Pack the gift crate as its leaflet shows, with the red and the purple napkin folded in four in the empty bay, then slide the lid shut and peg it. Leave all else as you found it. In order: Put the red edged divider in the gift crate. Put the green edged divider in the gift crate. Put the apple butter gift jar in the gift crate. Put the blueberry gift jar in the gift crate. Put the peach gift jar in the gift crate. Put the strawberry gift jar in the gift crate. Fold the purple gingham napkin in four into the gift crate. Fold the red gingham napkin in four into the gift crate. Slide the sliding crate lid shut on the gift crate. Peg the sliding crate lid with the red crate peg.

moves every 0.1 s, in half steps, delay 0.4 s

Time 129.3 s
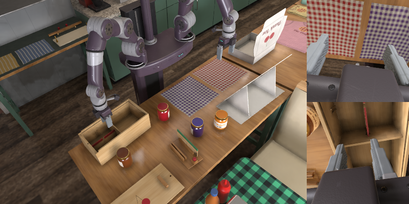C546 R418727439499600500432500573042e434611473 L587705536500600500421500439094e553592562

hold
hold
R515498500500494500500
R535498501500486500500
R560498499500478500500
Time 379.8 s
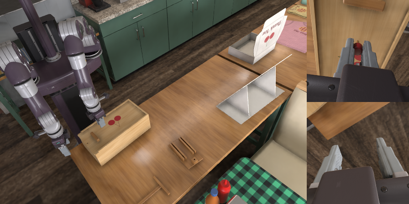C546 R371730403500600500538500407060e353609426 L408730437501600501432500573016e401611470

R488498488500476500500 L473500477
R489496489500480500500 L472502475
R491496495498486501500 L473502477
R495498498498492501505 L474502479
L476506480
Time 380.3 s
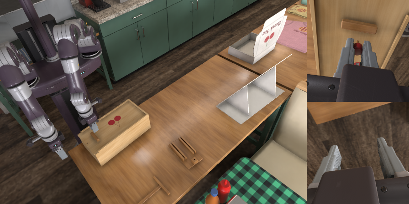C546 R366730398500600500561500421063e350609423 L400730430501600501432500573016e395614467

R501498502500500500497 L479510481
L480518484
L483518490
R500498504 L487512495
L493506499
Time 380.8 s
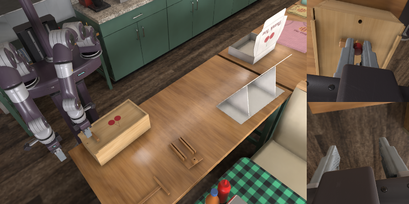C546 R364730396500600500568500427067e349609423 L392731423501600501432500573016e391619464

hold
hold
hold
hold
hold
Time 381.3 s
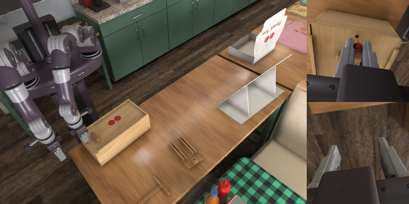C546 R364730396500600500568500427065e349609423 L389735420501600501432500573016e389622462

L502498504
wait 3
L503500501
L503502501
L503504501
L502506499
L500506500
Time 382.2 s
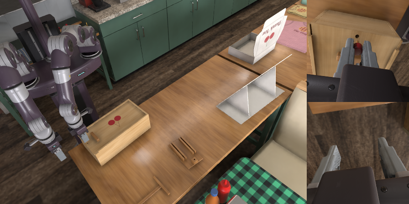C546 R364730396500600500568500427065e349609423 L389735420501600501432500573016e389623462

L499506503
L502508504
L502508504
L502506504
L500508504
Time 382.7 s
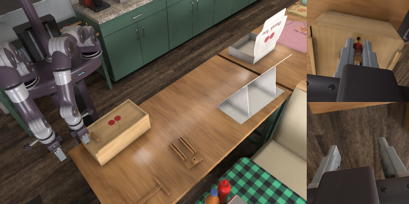C546 R364730396500600500568500427065e349609423 L389737420501600501432500573016e389624462

L502512504
L502516504
L502518504
hold
L502518506
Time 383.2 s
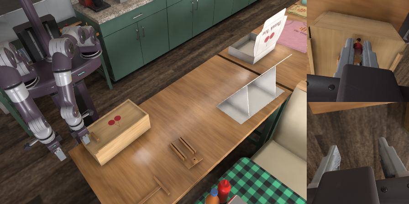C546 R364730397500600500568500427065e349609423 L389738420501600500432500573016e390625461

L503518507
hold
hold
L504512509
L504508509
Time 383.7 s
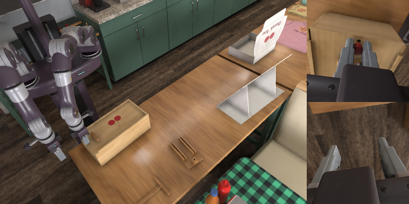C546 R364730397500600500568500427065e349610423 L389739419500600500432500573016e390626461

L503504507
L503502507
L503500507500500500500
L503500507497500503500
L500500506494500507500
L500498504492500508500
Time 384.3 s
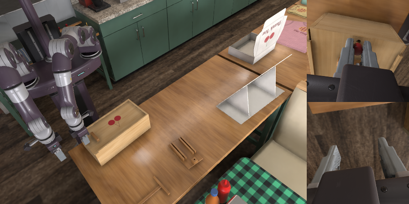C546 R364730396500600500568500427065e349610423 L389739419500600500432500573016e390625461

L497500503492500508500
L496500502492500508500
L496498502494500507500
L499498503
hold
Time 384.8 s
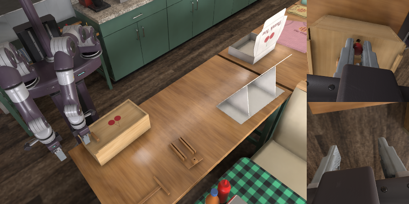C546 R365730397500600500568500427065e349609423 L389739420494600494432500573016e392624462

hold
L501498502
L500498500
L500500500
hold
L501502502
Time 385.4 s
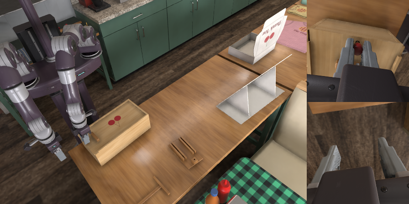C546 R364730396500600500568500427065e349609423 L389738420491599492432500573016e393623463

L499502503
L500504504
L500504504
L501504502
L501504502
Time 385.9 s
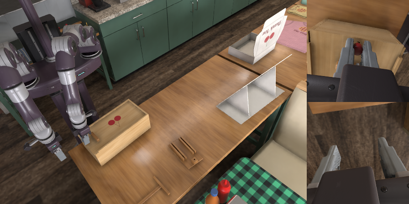C546 R364730396500600500568500427065e349609423 L389739419491599492432500573016e393624462

L501504502
L501504502
hold
R501498502 L502502504
hold
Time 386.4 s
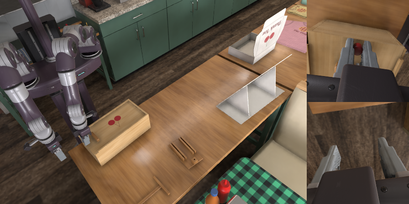C546 R364730396500600500568500427065e349609423 L389741419491599492432500573016e393625462

hold
hold
L502502504
L501504502
L501506502
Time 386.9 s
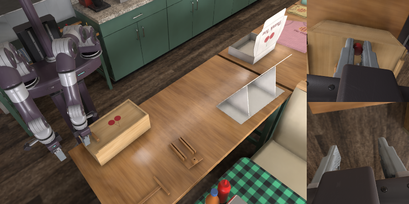C546 R364730396500600500568500427065e349609423 L389741419491599492432500573016e393626462

L499506503
L499506503
L500508504
hold
L500508504
hold
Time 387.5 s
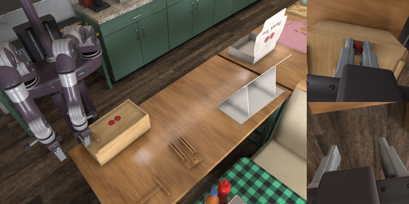C546 R364730397500600500568500427065e349609423 L389742419492599492432500573016e393626461

hold
hold
L500500504501500502515
L500500504500500500510
L500498504501500497500
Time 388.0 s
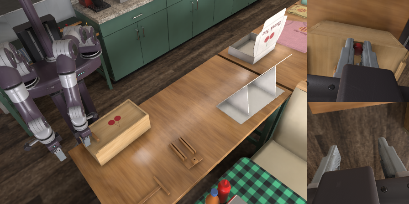C546 R364730396500600500568500427065e349609423 L389743419491599491432500573016e393627461

L499498503505500496500
L501498502510500492500
L502496504511500489500
L501496502509500490500
L501496502506500493500
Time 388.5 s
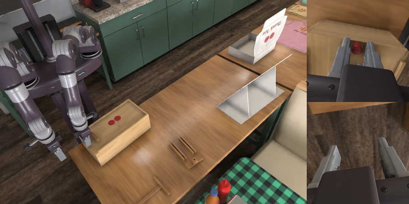C546 R364730396500600500568500427065e349609423 L388743419493600493432500573026e392627461

hold
L502498504
hold
L502498504500500500474
hold
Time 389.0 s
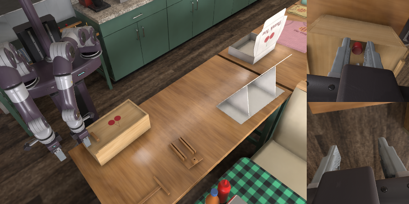C546 R364730396500600500568500427065e349609423 L389743419500600500432500573026e389629460

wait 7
L501500502
L501502502
L501504502
L501506502
L501508502
L501508502
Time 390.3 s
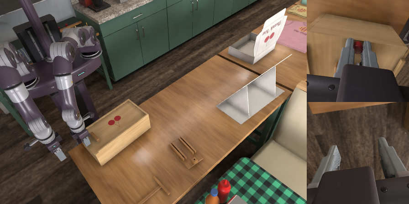C546 R364730396500600500568500427065e349609423 L389743419500600501432500573015e389629460

L501510502
L501512502
L499514503
L499516503
hold
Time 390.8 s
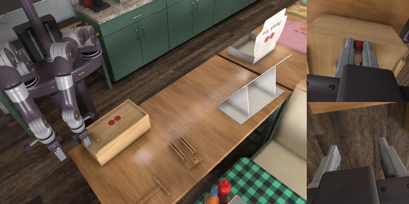C546 R364730397500600500568500427065e349610423 L389743419500600501432500573015e390629460

hold
L499518503
hold
L501520502
L501522502
L501522502
hold
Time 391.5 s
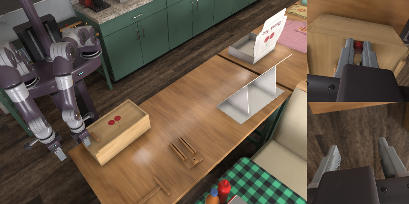C546 R364730397500600500568500427065e349610423 L389743419500600500432500573016e389630460

L501520502
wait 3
L501518502
L499514503
L499512503
L499508503
L499506503
L499502503
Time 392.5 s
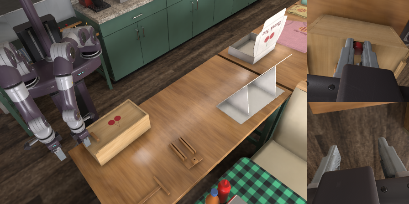C546 R364730397500600500568500427065e349610423 L389744419500600500432500573016e389630460

L499500503
L501496502
L501494502
hold
L501492502
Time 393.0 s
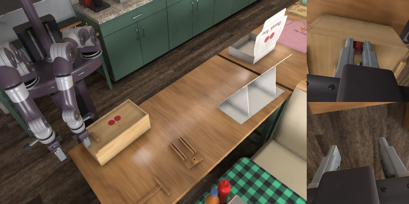C546 R365730396500600500568500427065e349609423 L389744419500600500432500573016e389630460

hold
hold
hold
hold
hold
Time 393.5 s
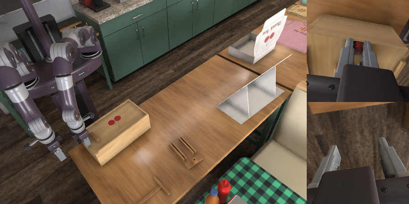C546 R364730396500600500568500427065e349609423 L389743419500600501432499573016e389629460

L501494502
L501492502
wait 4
L501492502
L501488502
L499486503
L499486503
L502488504
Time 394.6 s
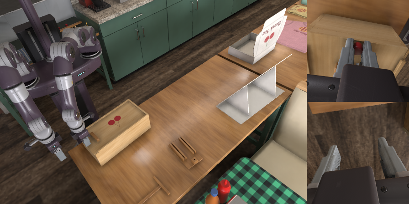C546 R364730396500600500568500427065e349609423 L389743419500600501432499573016e389629460

L502488504
L502490504
L501492502
L501492502
L500494504
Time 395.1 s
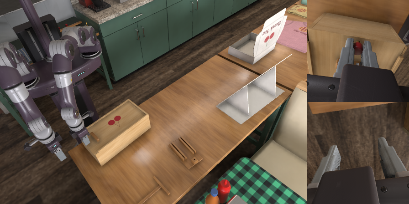C546 R364730396500600500568500427065e349609423 L389739419500600500432500573016e389626461

L500496504
hold
hold
hold
hold
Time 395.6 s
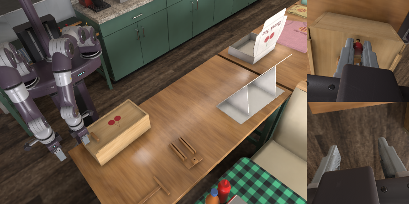C546 R364730396500600500568500427065e349609423 L389738419500600500432500573016e389625461

hold
L500500504
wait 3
L499500503
hold
L501500502
L501502502
L501504502
L499506503
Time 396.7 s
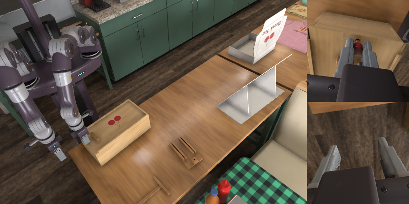C546 R364730396500600500568500427065e349609423 L389738420500600501432500573016e389625461

L501506502
L501506502
L502506504
L502508504
L502508504
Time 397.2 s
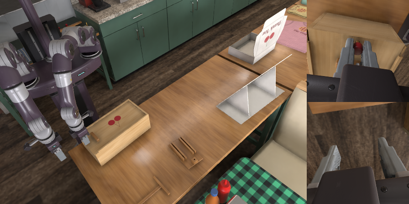C546 R364730396500600500568500427065e349609423 L389740419500600501432500573016e389626461

L502510504
L502508504
L503508503
L503508503
L503508503
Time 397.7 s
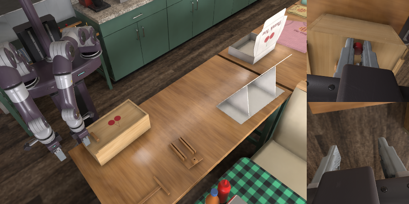C546 R364730396500600500568500427065e349609423 L389742419500600500432500573016e389628460

L502508504
hold
hold
hold
L502500504499500498515
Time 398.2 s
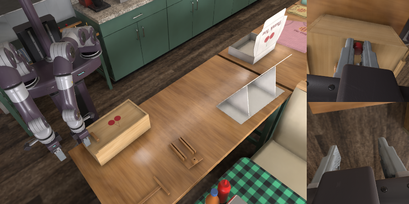C546 R364730396500600500568500427065e349610423 L389743419500600500432499573016e390630460

L502500504499500498509
L501498502
L501494502
L499488503
L500484504
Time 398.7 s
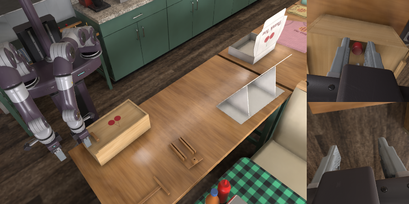C546 R364730396500600500568500427065e349609423 L389744419500600500432500573025e389629460

L500480504
L500478504500500500494
L499482503
L499488503
L499494503
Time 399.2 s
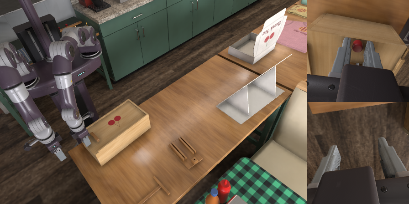C546 R364730396500600500568500427065e349609423 L389741420501600500432500573025e389628461

hold
L501498502500500500481
hold
hold
hold
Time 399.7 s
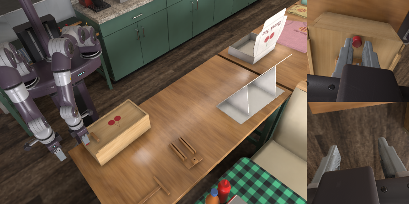C546 R364730396500600500568500427065e349609423 L389738420501600500432500573019e389625462

hold
L502502504
L502506504
L501508502
L501508502
L501508502
L501508502
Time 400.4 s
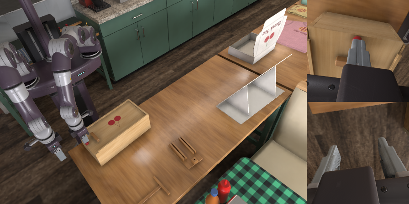C546 R364730396500600500568500427065e349609423 L389739420501600500432500573000e389626461

L500512504
L500516504
L502520504
L502524504
L502526504
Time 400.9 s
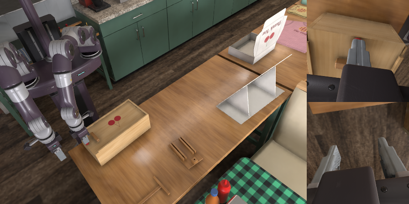C546 R364730397500600500568500427065e349609423 L389740420501600500432501573000e389627461

L502528504
L502530504
hold
hold
L502524504
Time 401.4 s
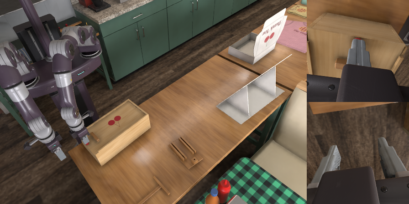C546 R364730397500600500568500427065e349610423 L389740420501600500432501573000e389627461

L502518504
L502512504
L502504504
L501498502
L501494502498500501527
L499492503498500501500
hold
L499496503
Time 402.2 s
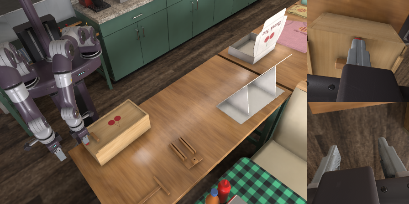C546 R364730396500600500568500427065e349610423 L389740420500600501432500573000e389627461

hold
hold
hold
L502504504
L502508504
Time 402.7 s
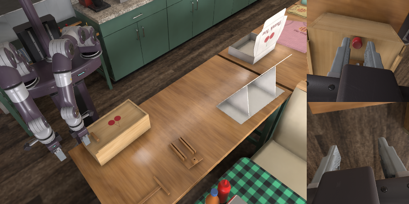C546 R364730396500600500568500427065e349609423 L389739419500600500432500573027e389626461

L502510504
L502510504
L501508502
L499506503
L499502503
hold
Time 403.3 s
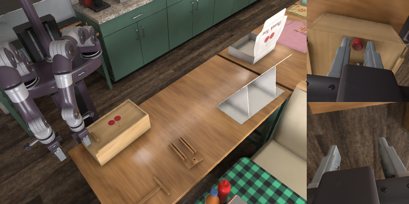C546 R364730396500600500568500427065e349609423 L389741420500600500432500573027e389627461

L501498502
hold
L501498502500500500497
hold
L499498503500500500497
L500498504500500500497
L502498504500500500497
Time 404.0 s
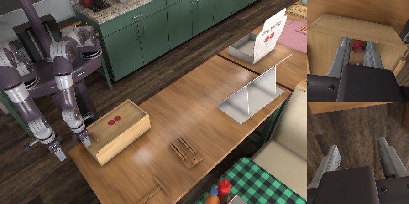C546 R364730396500600500568500427065e349609423 L389742419500600500432500573027e389629460

L501498502500500500497
L501498502500500500497
L501500502498500501497
hold
L501500502500500500497
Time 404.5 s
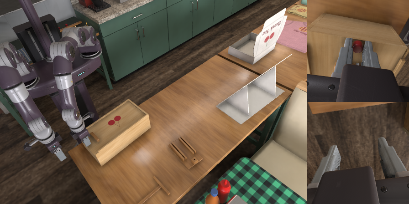C546 R364730396500600500568500427065e349609423 L389742419500600500432500573018e389629460

hold
hold
hold
hold
hold
